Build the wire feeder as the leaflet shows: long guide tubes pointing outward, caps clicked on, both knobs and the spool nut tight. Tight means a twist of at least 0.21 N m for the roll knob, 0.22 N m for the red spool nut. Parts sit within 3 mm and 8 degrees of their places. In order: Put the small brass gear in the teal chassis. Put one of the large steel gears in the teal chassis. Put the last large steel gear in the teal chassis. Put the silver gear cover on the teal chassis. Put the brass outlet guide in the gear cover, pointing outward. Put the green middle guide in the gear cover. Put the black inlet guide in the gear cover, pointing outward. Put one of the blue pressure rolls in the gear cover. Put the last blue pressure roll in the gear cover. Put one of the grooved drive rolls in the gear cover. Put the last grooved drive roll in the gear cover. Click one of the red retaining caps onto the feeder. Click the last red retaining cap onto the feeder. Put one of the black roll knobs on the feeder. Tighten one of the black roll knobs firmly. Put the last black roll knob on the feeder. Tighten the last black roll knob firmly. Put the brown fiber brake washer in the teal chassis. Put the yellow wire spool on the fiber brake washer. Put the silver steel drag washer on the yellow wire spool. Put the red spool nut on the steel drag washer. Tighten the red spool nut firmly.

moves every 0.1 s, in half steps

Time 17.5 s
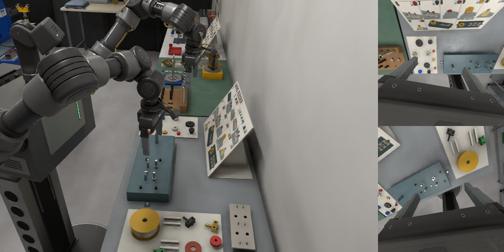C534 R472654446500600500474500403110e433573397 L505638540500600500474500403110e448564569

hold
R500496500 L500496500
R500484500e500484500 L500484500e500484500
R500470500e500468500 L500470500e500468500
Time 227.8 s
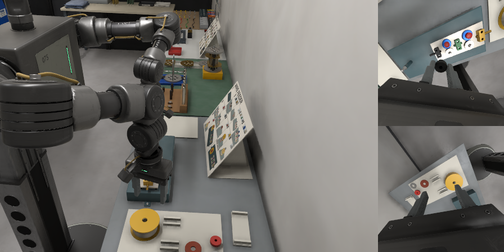C534 R476657388500600500405500533066e439565345 L465677482500600500440500420029e479581537

L489500407500492500500
L491504415500492500500
L492508424498494499500
L494516437498496499500e489512440
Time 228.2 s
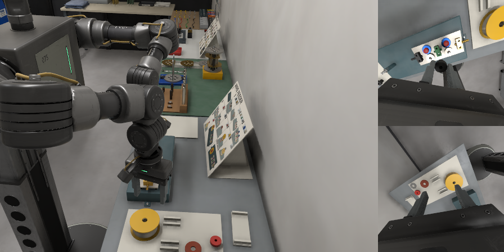C534 R475657388500600500406500533066e439565345 L463678466500600500444500417029e477584519

L496526453500496500500
L496532472
L497534489
L499530497498500499500
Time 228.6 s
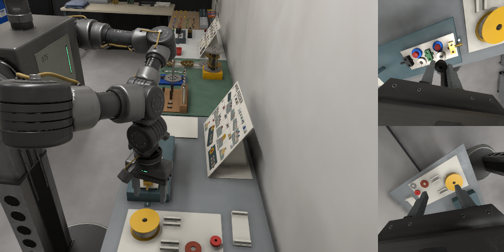C534 R475657388500600500405500533066e440564345 L462685459500600501446500416029e475589511

L500526500e501532503
L499522502
L499518502
L500514500
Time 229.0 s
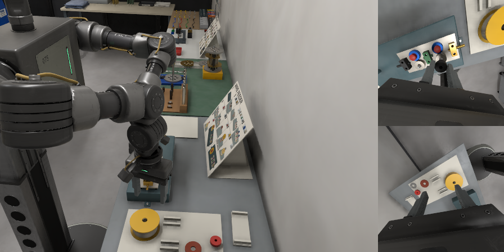C534 R476656388500600500405500533066e439565345 L462690459500600500446500416029e476594512

L498510499
L500506500
hold
hold
hold
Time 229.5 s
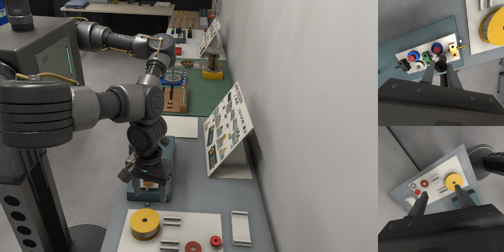C534 R476657388500600500406500533066e439565345 L462691459500600500446500416029e475595512

hold
L498502499
L498504499
L500506500
L500506500
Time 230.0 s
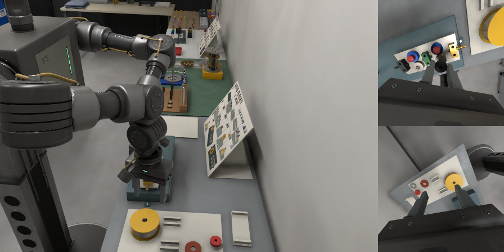C534 R476657388500600500405500533066e439565345 L462692458500600500446500416029e475596511

L500506500
L500506500
hold
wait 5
L498502499
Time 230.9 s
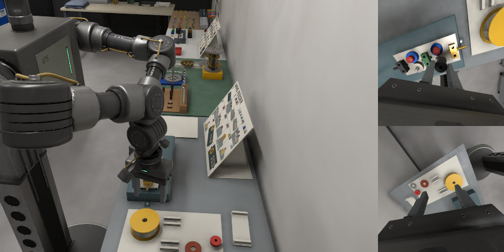C534 R476657388500600500405500533066e439565345 L462693458500600500446500416029e475597511

L498504499
L500506500
L500504500
L500502500
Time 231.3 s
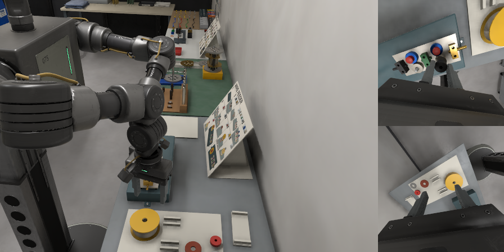C534 R476656389500600500405500533066e439565345 L462693458500600500446500416029e475597511

hold
hold
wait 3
L500502500500514500500
L498502499500530500500
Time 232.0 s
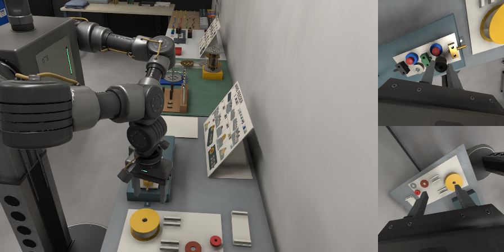C534 R475657388500600500406500533066e439565345 L462693458500600500440500420029e475597511

L498502499500546500500
L498502499500560500500
L498502499500566500500e498482493
L498502499500568500500
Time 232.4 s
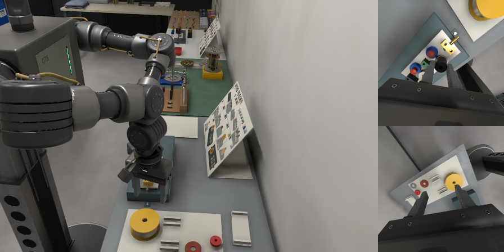C534 R475656389500600500405500533066e439565345 L462694458500600500412500452029e475595510

L498502499500568500500
L498502499500568500500e497484491
L498502499500568500500
L498502499500568500500
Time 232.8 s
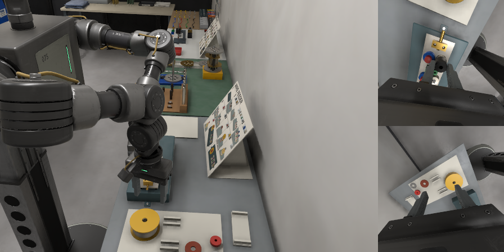C534 R475656389500600500405500533066e440564345 L462694458500600500400500500029e474591508

L498502499500568500500e499482491
L498502499500566500500
L498502499500566500500e502502501
L498502499500568500500
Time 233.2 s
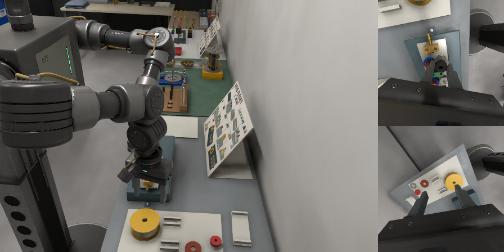C534 R476656388500600500405500533066e439565345 L462694458500600500412500547029e474589507

L498502499499568502500
L498502499500568500500e499502497
L498502499500568500500
L498502499499566502500e500500500
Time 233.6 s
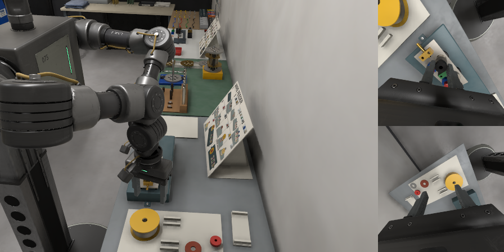C534 R476657388500600500406500533066e439565345 L462694459500600500445500584029e474588506

L497502501499566502500
L497502501500566500500e503508505
L497502501500566500500
L497502501500568500500
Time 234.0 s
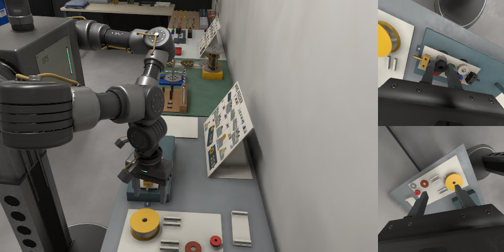C534 R476657388500600500406500533066e439565345 L462694459500600500492500600029e474588507

L497502501500568500500e502500501
L497502501500564500500e503510505
L497502501499552502500
L498502499499538502500
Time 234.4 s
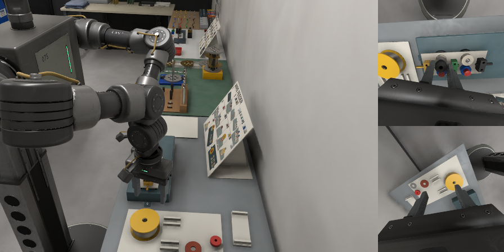C534 R476657388500600500406500533066e440564345 L462694459500600500533500594029e474588507

L498502499500520500500
hold
hold
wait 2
L497502501499514502500
